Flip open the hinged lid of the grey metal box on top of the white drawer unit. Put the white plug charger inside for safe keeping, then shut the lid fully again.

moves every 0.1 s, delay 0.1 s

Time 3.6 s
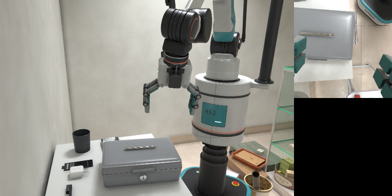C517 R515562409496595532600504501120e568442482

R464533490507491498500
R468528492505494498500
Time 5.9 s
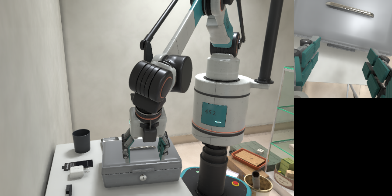C517 R498587390494591541599499515085e554478459

R500528501
R500520505
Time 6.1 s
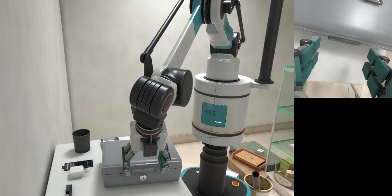C517 R499595388494591541599500514085e553484457

R499512505
R499507504
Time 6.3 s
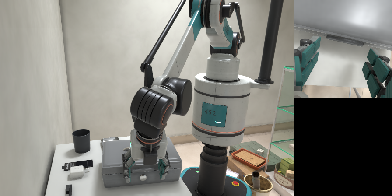C517 R499600389494591540599500514085e553487456

hold
hold
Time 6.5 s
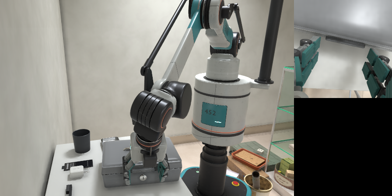C517 R498602389494591540599500514085e552487456

R500498501500500500471
hold
